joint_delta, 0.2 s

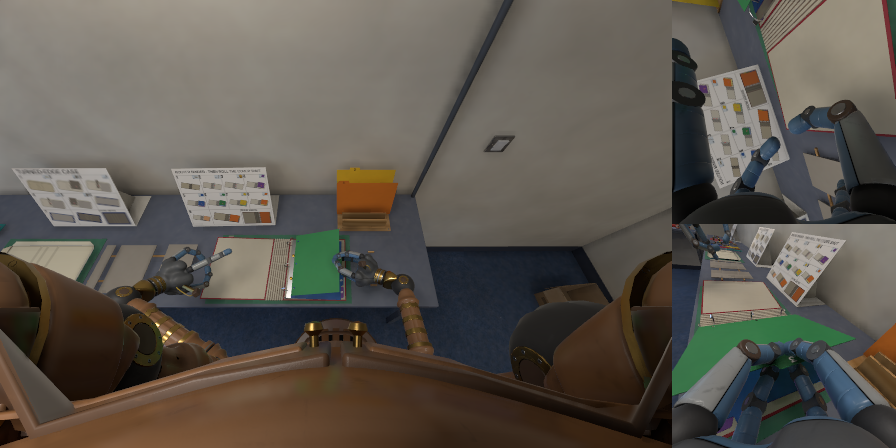R joints -5 -25 3 99 83 -58 25, 439 -3 107, 45 86 -26, 65 -51 -56, 0, tips 0 -9 178, 10 0 178, 0 11 178, -10 1 178. L joints 29 -12 32 113 52 -95 -32, 406 508 166, 65 -30 -70, -74 -44 -51, 24, tips 0 22 162, 143 0 160, 0 -22 163, -146 0 158. Torso joints 641. Base. Head 0 60. Camera 98 1 1011, 50 0 -87, 0 -100 0

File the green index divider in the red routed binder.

R499500497497496503508499t501528479i465498472m502462469r538498469 L500500500500500500500501i503500497m500500499r500500500 B500500500
